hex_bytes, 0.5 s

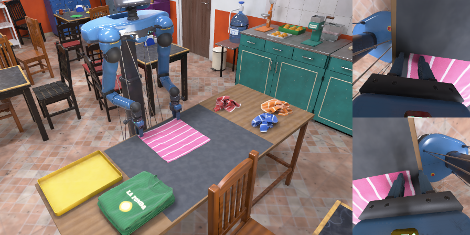R -305 1168 1538, 2 100 -3, -59 4 81, 38. L -39 1167 1740, 3 100 -4, 61 -5 -79, 38. Base. Camera 1981, -2 56 83, 100 3 0

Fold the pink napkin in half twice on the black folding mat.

80B7FC805800800800AA97F980980080680C804A9A800800800
